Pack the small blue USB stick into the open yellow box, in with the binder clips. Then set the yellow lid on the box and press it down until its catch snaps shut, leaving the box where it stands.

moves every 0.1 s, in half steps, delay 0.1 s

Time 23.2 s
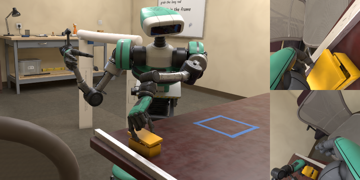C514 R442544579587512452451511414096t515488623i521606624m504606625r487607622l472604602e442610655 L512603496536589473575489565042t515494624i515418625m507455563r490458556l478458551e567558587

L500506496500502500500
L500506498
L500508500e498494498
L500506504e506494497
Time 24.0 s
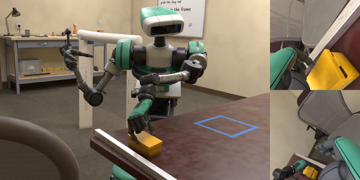C514 R442544579587512452451511414096t515488623i521606624m504606625r487607622l472604602e443610655 L512605496536589473576489564042t514494624i515418625m507455563r490457556l478458551e568558587

L502502504493498509500e543512491
L502504504491500511500
L502508504491500507500
L500506502490500501500
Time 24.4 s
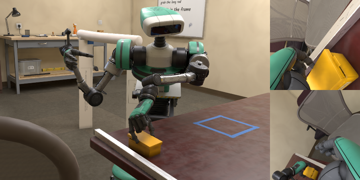C514 R442544579587512452451511414096t515488623i521606624m504606625r487607622l472604602e442610655 L512606497531590469576496565042t514494624i515418625m507455563r490457556l478458551e576560585

L498506502490500497500
L498504502492500495500
L500504502495500493500
L500504502494500495500
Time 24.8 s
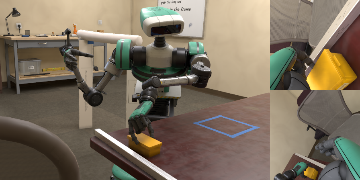C514 R442544579587512452451511414096t515488623i521606624m504606625r487607622l472604602e442610655 L511607497532587463576500565042t514494624i515418625m507455563r490457556l478458551e579562585

hold
L500500500
hold
hold
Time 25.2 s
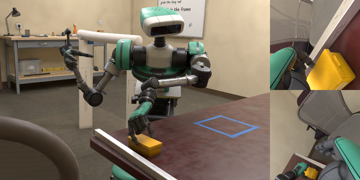C514 R442544579587512452451511414096t515488623i521606624m504606625r487607622l472604602e442610655 L512608497534586461576500565042t514494624i515418625m507455563r490457556l478458551e579562585

Lt500490500i501509500
Lt500497500i500503500
Lt500501500i500499500
Lt500501500i500499500
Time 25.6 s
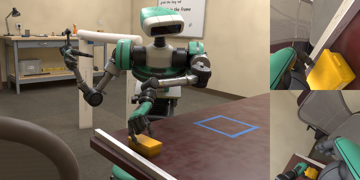C514 R442544579587512452451511414096t515488623i521606624m504606625r487607622l472604602e442610655 L511608497534586461576500565043t514494624i515417625m507455563r490457556l478458551e579562585

Lt500502500i500498500
Lt500502500i500498500
Lt500505500i500494500m500500502r500501501l500501501
Lt500503500m500501506r500500503l500500503
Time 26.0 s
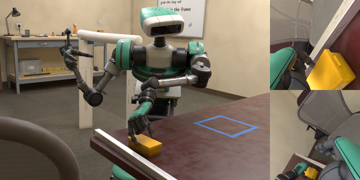C514 R442544579587512452451511414096t515488623i521606624m504606625r487607622l472604602e442610655 L511608497534586461576500565047t514496624i515414625m507455563r490457556l478458551e579562585

Lt501500500r500502506l500501504
Lm500500506r500501503l501502506
L500498500m500500506r500503504
L500490500r500502504l500501502
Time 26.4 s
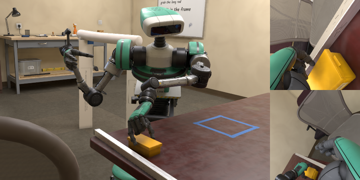C514 R442544579587512452451511414096t515488623i521606624m504606625r487607622l472604602e442610655 L511608497534586461576500565050t515497624i515410625m507456570r490459561l478460556e579562585

L500484500l500500502
L502480502502500498500m500500501
L504482504502500496500r500499501
L504488504r500499501
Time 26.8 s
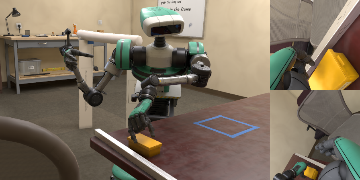C514 R442544579587512452451511414096t515488623i521606624m504606625r487607622l472604602e442610655 L512605497534586462576499566049t515497624i515410625m507456573r490461565l478460559e578561585

Lr500499501l501501501
hold
hold
L500498502t500494500i500506500
Lt500488500i500512500
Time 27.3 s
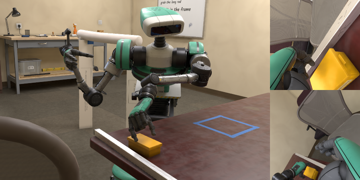C514 R442544579587512452451511414096t515488623i521606624m504606625r487607622l472604602e442610655 L512604497535586462576498566049t515497624i515410625m507456574r490460566l479461560e579560584

Lt500488500i500513500
Lt500489500i500511500
Lt500492500i500505500
Lt500498500i500504500
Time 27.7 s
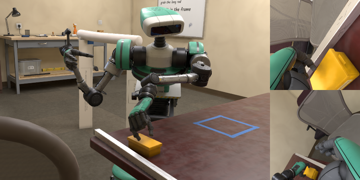C514 R442544579587512452451511414096t515488623i521606624m504606625r487607622l472604602e442610655 L512604498535586462576498565030t515485624i515423625m507456574r490460566l479461560e579560584

Lt500498500
Li500504500
Lt500490498i501511498m500500498r500500498l500500498
Lt500498500i500502500m500500501r500500501l500500499
L500502500t500501500i500497500r500500501l500500501
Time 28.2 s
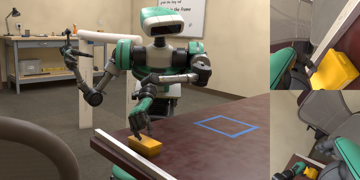C514 R442544579587512452451511414096t515488623i521606624m504606625r487607622l472604602e442610655 L512604498535586462576498566021t515479624i515430625m507456573r490460566l479461559e579560584

L500506500r500500501l500500501
L500510500
L500512500
L500512500
